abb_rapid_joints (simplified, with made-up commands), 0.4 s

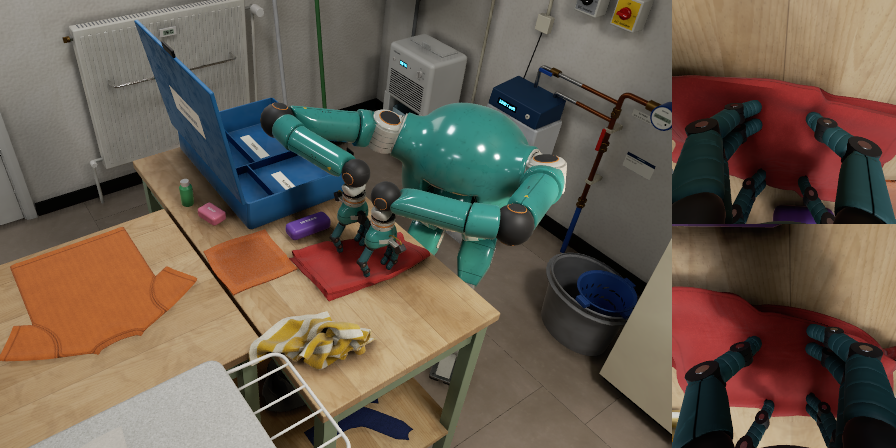R joints 122 82 -78 132 102 -85 -75, 405 -191 826, 1 0 -100, -88 48 -1, 49, tips 0 -34 146, 12 33 147, -12 32 147. L joints 131 30 -80 90 -80 88 61, 456 -89 826, 0 0 -100, 88 -47 0, 49, tips 0 34 146, 12 -32 147, -12 -32 147. Torso joints 306. Base. Camera 1546 273 1925, -70 -31 -64, -44 90 4
T_ROB_R: MoveAbsJ [122.1,82.0,-77.9,131.7,101.8,-85.1,-74.6], v10, fine, tool0;
T_ROB_R: g_MoveTo 49.5;
T_ROB_R: Set_thumb [0.0,-34.0,145.5];
T_ROB_R: Set_index [11.5,32.8,147.1];
T_ROB_R: Set_middle [-11.5,32.3,147.0];
T_ROB_L: MoveAbsJ [131.0,29.6,-79.5,90.1,-80.1,87.6,60.9], v10, fine, tool0;
T_ROB_L: g_MoveTo 48.9;
T_ROB_L: Set_thumb [0.0,33.5,145.8];
T_ROB_L: Set_index [11.5,-32.4,146.9];
T_ROB_L: Set_middle [-11.5,-32.4,146.9];
Set_torso [306.1];
Set_base [0.0,0.0,0.0];

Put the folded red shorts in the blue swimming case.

T_ROB_R: MoveAbsJ [121.1,81.8,-78.4,131.8,100.6,-84.4,-74.5], v20, fine, tool0;
T_ROB_R: g_MoveTo 49.7;
T_ROB_R: Set_thumb [0.0,-34.3,145.6];
T_ROB_R: Set_index [11.5,32.2,147.2];
T_ROB_R: Set_middle [-11.5,32.6,147.0];
T_ROB_L: MoveAbsJ [130.2,29.4,-80.1,90.2,-80.9,86.9,60.9], v20, fine, tool0;
T_ROB_L: g_MoveTo 49.0;
T_ROB_L: Set_thumb [0.0,33.6,145.9];
T_ROB_L: Set_index [11.5,-32.1,147.0];
T_ROB_L: Set_middle [-11.5,-32.1,146.9];
Set_base [0.0,0.1,0.0];
